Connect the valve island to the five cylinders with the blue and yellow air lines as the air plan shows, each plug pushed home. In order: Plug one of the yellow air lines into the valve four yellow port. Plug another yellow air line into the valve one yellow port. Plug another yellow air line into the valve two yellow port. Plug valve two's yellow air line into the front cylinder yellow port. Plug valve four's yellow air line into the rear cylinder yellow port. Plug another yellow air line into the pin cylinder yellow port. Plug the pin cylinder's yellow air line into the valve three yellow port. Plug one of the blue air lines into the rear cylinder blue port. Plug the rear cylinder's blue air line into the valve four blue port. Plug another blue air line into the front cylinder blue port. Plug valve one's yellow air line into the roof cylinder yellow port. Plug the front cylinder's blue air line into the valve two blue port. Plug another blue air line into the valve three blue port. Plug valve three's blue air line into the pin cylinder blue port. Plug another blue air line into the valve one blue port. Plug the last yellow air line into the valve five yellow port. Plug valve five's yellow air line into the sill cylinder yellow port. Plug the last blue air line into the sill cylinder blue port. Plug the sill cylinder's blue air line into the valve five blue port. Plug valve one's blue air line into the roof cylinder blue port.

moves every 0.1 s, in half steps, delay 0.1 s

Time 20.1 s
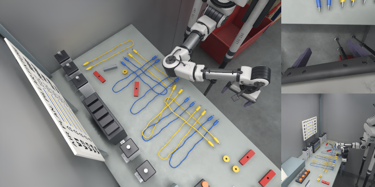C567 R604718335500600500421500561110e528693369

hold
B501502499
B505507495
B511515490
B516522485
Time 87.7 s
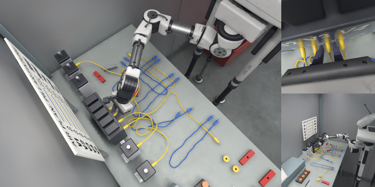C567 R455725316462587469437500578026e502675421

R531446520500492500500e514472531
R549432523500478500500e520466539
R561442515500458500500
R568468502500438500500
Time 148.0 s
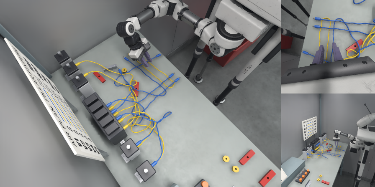C567 R500710384546586481462499407025e529686461

R545520595500418500500e565268523
R546522607502414500500e571300512
R545534603500414500500e556420509
R535540586500424500500e541490520
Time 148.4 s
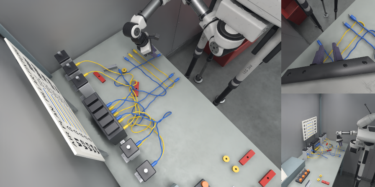C567 R509715404549587510520500402025e539658465

R525554561500444500500e527502517
R514556535500468500500e512496505
R505542512e500496498
R500520502e498502500
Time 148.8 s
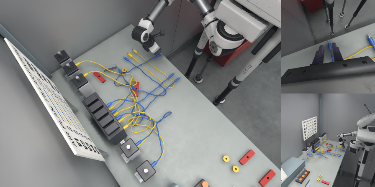C567 R513726415543587525552499414025e545656468

Re498504500
R500500500500500500500
hold
R500508500
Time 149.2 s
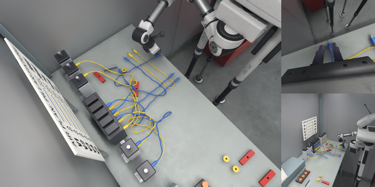C567 R513727415543587526552500414025e545656468

R500522498
R500534496
R500540496
R500540498500502500500e490516499
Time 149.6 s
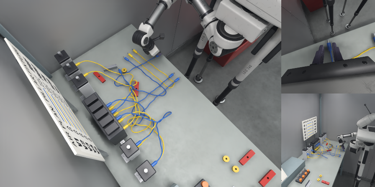C567 R513732415543586526552500414025e544659468

R500534500
R500522500500500500474
R500512500
hold
